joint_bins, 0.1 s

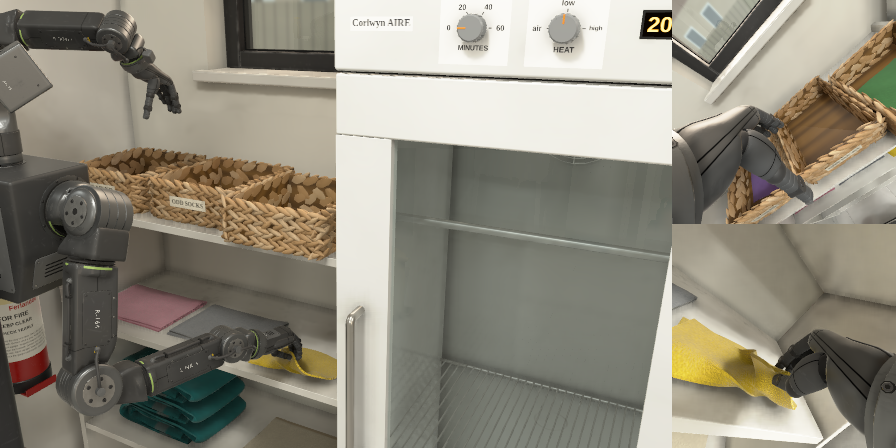R joints -22 3 20 110 5 -21 6, 427 -380 924, 50 -18 -85, 80 -29 53, 0, tips 13 33 103, 18 47 105, 3 45 105, -11 41 103, -23 43 92. L joints 161 5 -113 89 -54 75 -108, 406 -66 1473, 0 0 -100, -100 0 0, 81, tips 13 10 103, 18 -89 104, 3 -90 105, -11 -90 102, -24 -88 86. Torso joints 885. Camera -674 -1108 1685, 83 46 -32, 48 -88 -1

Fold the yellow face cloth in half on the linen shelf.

133 129 128 128 127 117 129 0 128 128 128 128 128 128 128 128 128 128 128 128 128 128 128 128 128 128 128 128 128 128 255 128 128 128 128 128 128 128 128 128 128 128 128 128 128 128 128
